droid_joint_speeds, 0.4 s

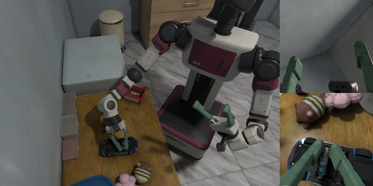R joints 24 24 62 -111 68 -51, 535 -178 59, 38 63 -67, 66 -70 -28, 13. L joints 8 20 126 145 -40 38, 390 87 413, 18 -66 73, 22 75 62, 100. Torso joints 387. Camera 827 75 909, -56 -33 -76, -53 84 3

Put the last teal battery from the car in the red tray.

[0.01, 0.05, 0.16, -0.01, 0.08, 0.16, 0.89, 0.00, 0.00, 0.00, 0.00, 0.00, 0.00, 0.00, 0.000]
